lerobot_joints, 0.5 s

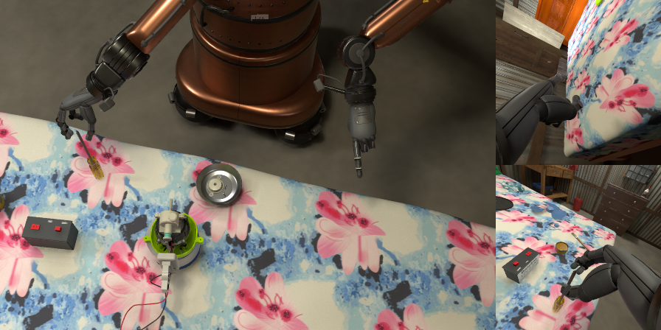R joints -38 94 -79 77 42 25 86, 663 -229 203, 49 4 -87, 7 -100 -1, 30, tips 13 18 105, 20 59 106, 5 60 105, -8 34 56. L joints 68 69 58 112 -154 60 82, 528 361 158, 15 24 -96, -95 -24 -21, 5, tips 19 -60 89, 22 -120 82, 4 -34 54, -8 -32 49. Torso joints 7. Camera 1172 264 1273, -44 -11 -89, -25 97 1
{"right_j1.pos": -37.7, "right_j2.pos": 94.1, "right_j3.pos": -78.5, "right_j4.pos": 76.6, "right_j5.pos": 42.2, "right_j6.pos": 25.0, "right_j7.pos": 86.5, "right_grip.pos": 37, "right_thumb_x.pos": 12.8, "right_thumb_y.pos": 17.6, "right_thumb_z.pos": 104.8, "right_index_x.pos": 19.9, "right_index_y.pos": 59.5, "right_index_z.pos": 105.6, "right_middle_x.pos": 5.0, "right_middle_y.pos": 60.2, "right_middle_z.pos": 105.3, "right_ring_x.pos": -8.4, "right_ring_y.pos": 33.7, "right_ring_z.pos": 55.5, "left_j1.pos": 67.6, "left_j2.pos": 69.5, "left_j3.pos": 58.2, "left_j4.pos": 111.5, "left_j5.pos": -153.6, "left_j6.pos": 60.3, "left_j7.pos": 82.2, "left_grip.pos": 6, "left_thumb_x.pos": 19.0, "left_thumb_y.pos": -59.5, "left_thumb_z.pos": 88.7, "left_index_x.pos": 22.1, "left_index_y.pos": -119.8, "left_index_z.pos": 81.8, "left_middle_x.pos": 4.4, "left_middle_y.pos": -33.6, "left_middle_z.pos": 53.6, "left_ring_x.pos": -8.1, "left_ring_y.pos": -32.1, "left_ring_z.pos": 49.2, "t1.pos": 6.9}

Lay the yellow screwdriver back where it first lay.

{"right_j1.pos": -37.5, "right_j2.pos": 93.9, "right_j3.pos": -78.2, "right_j4.pos": 76.6, "right_j5.pos": 42.2, "right_j6.pos": 24.6, "right_j7.pos": 85.9, "right_grip.pos": 16, "right_thumb_x.pos": 12.8, "right_thumb_y.pos": 23.0, "right_thumb_z.pos": 104.6, "right_index_x.pos": 19.9, "right_index_y.pos": 54.5, "right_index_z.pos": 105.4, "right_middle_x.pos": 5.0, "right_middle_y.pos": 56.1, "right_middle_z.pos": 105.1, "right_ring_x.pos": -8.4, "right_ring_y.pos": 33.7, "right_ring_z.pos": 54.5, "left_j1.pos": 67.6, "left_j2.pos": 69.5, "left_j3.pos": 58.2, "left_j4.pos": 111.6, "left_j5.pos": -153.7, "left_j6.pos": 60.3, "left_j7.pos": 82.2, "left_grip.pos": 5, "left_thumb_x.pos": 19.0, "left_thumb_y.pos": -59.5, "left_thumb_z.pos": 88.7, "left_index_x.pos": 22.1, "left_index_y.pos": -119.6, "left_index_z.pos": 82.0, "left_middle_x.pos": 4.4, "left_middle_y.pos": -33.7, "left_middle_z.pos": 53.6, "left_ring_x.pos": -8.1, "left_ring_y.pos": -32.1, "left_ring_z.pos": 49.2, "t1.pos": 6.9}
